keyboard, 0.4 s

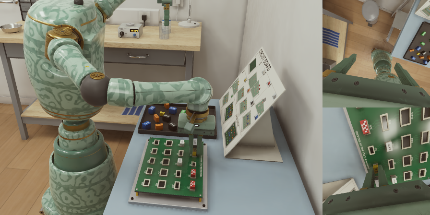R 110 601 818, 0 100 0, -99 0 13, 12. L 27 337 1475, 0 100 0, -4 0 -100, 110. Base. Camera 654, 0 48 88, 100 0 0

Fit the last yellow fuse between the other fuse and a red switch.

R> r2 z14
